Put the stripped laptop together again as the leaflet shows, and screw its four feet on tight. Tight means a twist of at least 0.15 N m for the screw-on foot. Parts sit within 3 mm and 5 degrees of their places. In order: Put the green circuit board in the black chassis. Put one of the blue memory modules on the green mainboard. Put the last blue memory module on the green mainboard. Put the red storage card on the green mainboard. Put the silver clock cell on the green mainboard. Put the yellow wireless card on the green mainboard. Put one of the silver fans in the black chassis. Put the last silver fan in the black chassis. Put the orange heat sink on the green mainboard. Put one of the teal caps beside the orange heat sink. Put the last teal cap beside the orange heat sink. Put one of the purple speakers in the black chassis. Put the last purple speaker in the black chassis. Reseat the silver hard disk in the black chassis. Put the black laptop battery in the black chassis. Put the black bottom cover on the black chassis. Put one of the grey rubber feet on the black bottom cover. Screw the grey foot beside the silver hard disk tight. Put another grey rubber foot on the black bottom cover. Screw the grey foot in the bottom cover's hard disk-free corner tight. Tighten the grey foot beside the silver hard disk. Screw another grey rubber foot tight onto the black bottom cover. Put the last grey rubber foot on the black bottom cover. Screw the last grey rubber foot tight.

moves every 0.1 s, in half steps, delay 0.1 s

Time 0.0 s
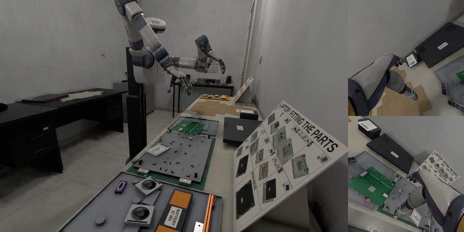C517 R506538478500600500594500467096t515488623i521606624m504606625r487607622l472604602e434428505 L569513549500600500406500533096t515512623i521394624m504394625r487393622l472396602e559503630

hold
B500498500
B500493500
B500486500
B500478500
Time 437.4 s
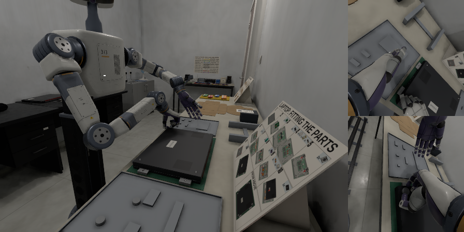C517 R496591472502600501576497565014t516527606i520567608m506545569r490542563l478541557e429569394 L525568489500550414430438464029t556396574i527357597m504346602r482355597l460377585e464515591

Rt487503500i511495500
Rt492504500i507495500
Rt498506500i501494499
Rt504508499i497493498
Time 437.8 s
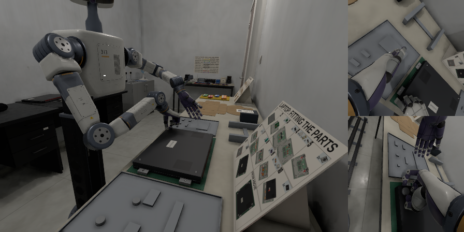C517 R496591472502600501576497565006t504532606i530561608m506545569r490542563l478541557e429569394 L525568489500550414430438464029t556396574i527357597m504346602r482355597l460377585e464514591

Rt505508499i495492498
Rt506506499i496495499
Rt506505498i496496498
Rt507504497i496497497
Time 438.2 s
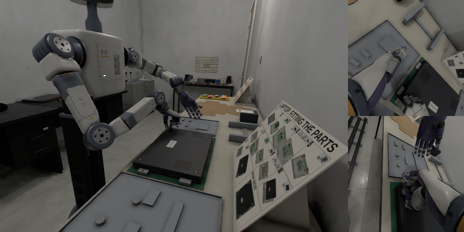C517 R496590472502600501576497565004t506533608i527559609m506545569r490542563l478541557e429569393 L524568489500550414430438464029t556396574i527357597m504346602r482355597l460377585e464514591

Rt508504497i496497497
Rt509504497i495496497
Rt508504496i494495497
Rt508504496i494494497
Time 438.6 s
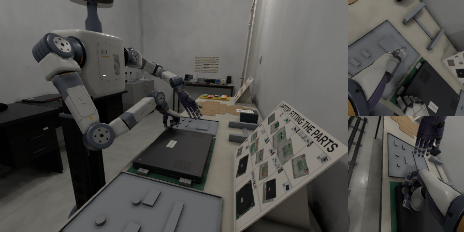C517 R496590472502600501576497565008t513531608i522563609m506545569r490542563l478541557e429569393 L524568489500550414430438464029t556396574i527357597m504346602r482355597l460377585e464515591

Rt506505496
Rt505505496
Rt501499499i499501499
Rt501497499i499504499
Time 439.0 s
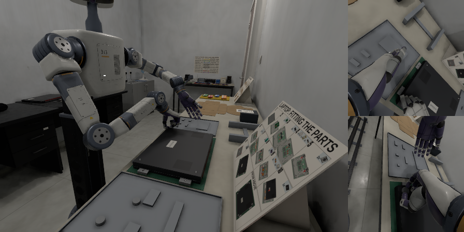C517 R496591472502600501576497565009t518530607i518563609m506545569r490542563l478541557e429569393 L525568489500550414430438464029t556396574i527357597m504346602r482355597l460377585e464515591

Rt500497499
Rt496498500i504503500
Rt490500500i509499500
Rt486502500i512496500
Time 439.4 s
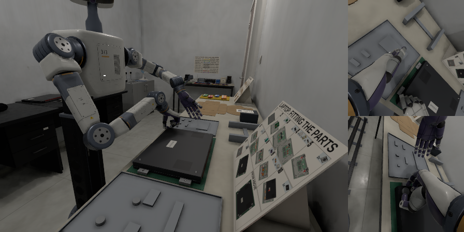C517 R496591472502600501576497565014t514527606i522567608m506545569r490542563l478541557e429569394 L525568489500550414430438464029t556396574i527357597m504346602r482355597l460377585e464515591

Rt490504500i509495500
Rt496505500i503495500
Rt502507499i498493499
Rt505508499i495492498
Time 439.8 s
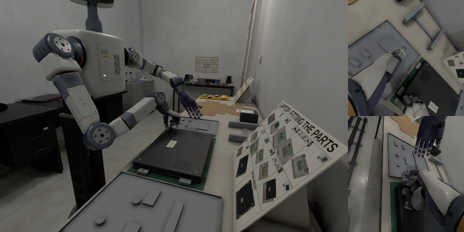C517 R496591472502600501576497565005t505532606i529560608m506545569r490542563l478541557e429569394 L525568489500550414430438464029t556396574i527357597m504346602r482355597l460377585e464514591

Rt506506499
hold
Rt507504498i497496498
Rt507504497i495497497
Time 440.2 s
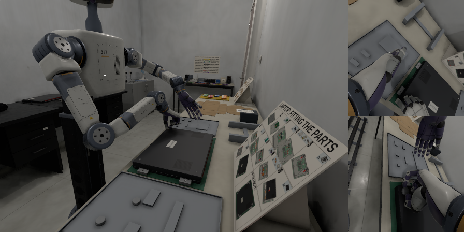C517 R496590472502600501576497565004t506533607i527559609m506545569r490542563l478541557e429569393 L525568489500550414430438464029t556396574i527357597m504346602r482355597l460377585e464514591

Rt509504497
Rt509504497i494496497
Rt509504497i495495497
Ri495494497
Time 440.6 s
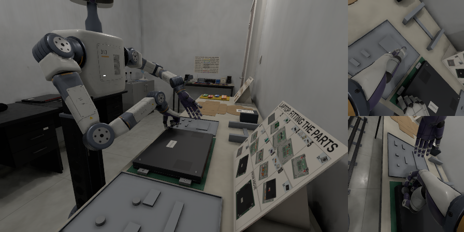C517 R496590472502600501576497565007t514532608i521563609m506545569r490542563l478541557e429569393 L525568489500550414430438464029t556396574i527357597m504346602r482355597l460377585e464515591

Rt506505497i498494497
Rt503499498i499500499
Rt503498498i500503499
Rt502497499i499505500
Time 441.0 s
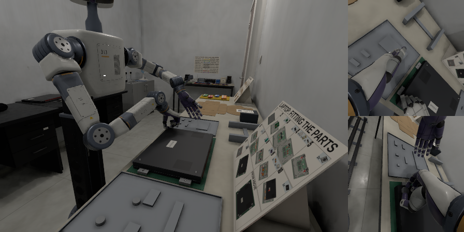C517 R496591472502600501576497565010t518529607i518564608m506545569r490542563l478541557e429569393 L525568489500550414430438464029t556396574i527357597m504346602r482355597l460377585e464515591

R500502503t498498500i501504500
Rt492499500i507501500
Rt488502500i512497500
Rt487503500i511495500
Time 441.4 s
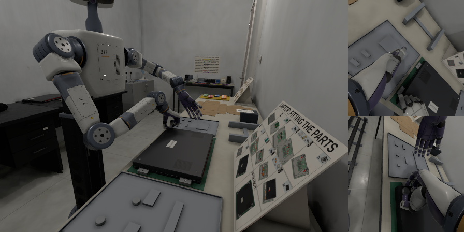C517 R496591472502600501576497565013t511528606i525567609m506545569r490542563l478541557e429569394 L525568489500550414430438464029t556396574i527357597m504346602r482355597l460377585e464515591

Rt493505500i505494500
Rt500506500i500493499
Rt505508499i496492498
Rt506508498i496493497
